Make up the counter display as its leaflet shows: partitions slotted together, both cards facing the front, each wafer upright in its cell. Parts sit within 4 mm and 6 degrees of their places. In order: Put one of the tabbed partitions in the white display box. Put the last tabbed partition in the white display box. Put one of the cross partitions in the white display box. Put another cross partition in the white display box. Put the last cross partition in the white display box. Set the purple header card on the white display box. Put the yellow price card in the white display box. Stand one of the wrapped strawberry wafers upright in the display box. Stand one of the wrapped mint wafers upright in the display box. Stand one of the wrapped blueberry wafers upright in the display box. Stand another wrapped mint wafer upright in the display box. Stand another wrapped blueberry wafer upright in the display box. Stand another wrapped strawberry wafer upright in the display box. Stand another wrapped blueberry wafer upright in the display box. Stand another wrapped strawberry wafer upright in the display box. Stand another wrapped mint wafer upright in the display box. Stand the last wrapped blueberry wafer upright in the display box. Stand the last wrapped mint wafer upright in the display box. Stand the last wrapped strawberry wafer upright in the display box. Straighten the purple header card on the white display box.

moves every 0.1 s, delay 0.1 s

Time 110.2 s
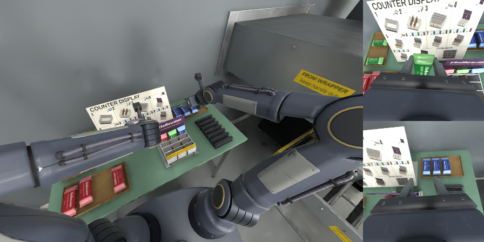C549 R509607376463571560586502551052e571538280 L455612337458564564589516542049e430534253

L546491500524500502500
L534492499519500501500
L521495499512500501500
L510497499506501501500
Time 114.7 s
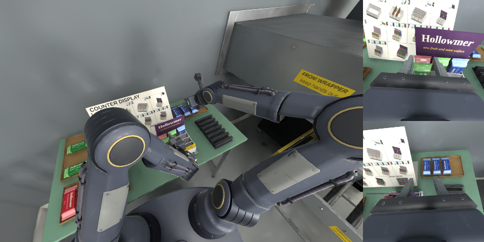C549 R508607376463571560586502551052e571538279 L477634340451531582586503551052e470548281

L499472499
L499464498
L499461498
L499466499
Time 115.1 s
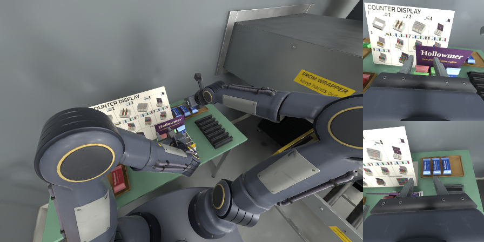C549 R508607376463571560586502551052e571538279 L477620340451531582586502550052e463542274

L499478499
L499490499
hold
hold
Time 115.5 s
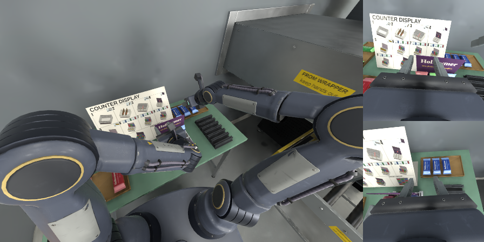C549 R508607376463571560586502551052e571538280 L477613340451531582586503551052e457538268

B496502501
B486506504
B473512507
B461518511
